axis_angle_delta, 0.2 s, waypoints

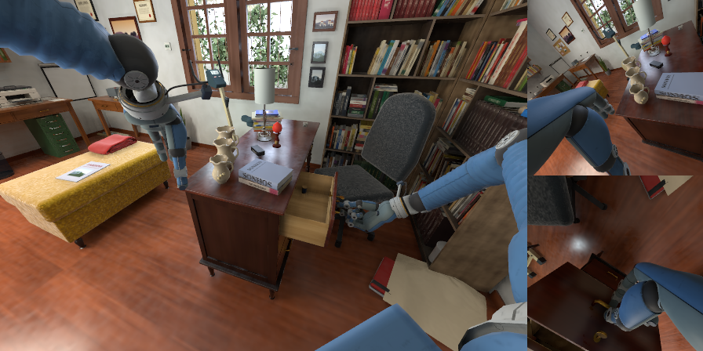R 627 -670 85, 68 73 0, 0 -1 -100, 0, tips 38 63 198, 38 93 198, 10 56 122, -18 53 108. L 680 -6 440, 0 0 -100, -100 0 0, 154, tips 26 17 196, 37 -167 198, 7 -168 200, -22 -169 194. Camera 101 -40 731, 78 -33 -53, -38 -92 0

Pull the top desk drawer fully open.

right position: -4.1 -4.3 -0.2; rotation: 0.86 -0.40 0.32 0.3; thumb: 0.2 1.3 -0.4; index: -0.1 -0.9 -0.3; middle: 0.0 -0.1 0.1; ring: 0.0 0.0 0.0
left position: 0.0 0.0 0.0; rotation: 0.11 -0.96 0.25 0.1
